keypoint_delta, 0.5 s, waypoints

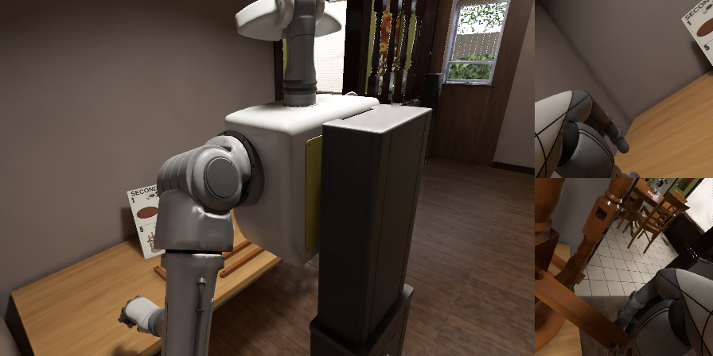R 326 446 1501, 1 100 -2, -10 2 100, 14, tips 16 34 134, 24 64 135, 6 65 134, -11 64 131. L -408 708 659, -51 82 28, 72 58 -39, 13, tips 15 -30 134, 17 -72 135, 7 -47 80, -11 -43 71. Base. Camera 1411, -2 39 92, 100 4 0

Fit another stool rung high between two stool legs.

R486501500499499513502499485t499527490i498485494m500492496r500495498 L500500500t500500500i500500500m500500500r500500499 B500500500
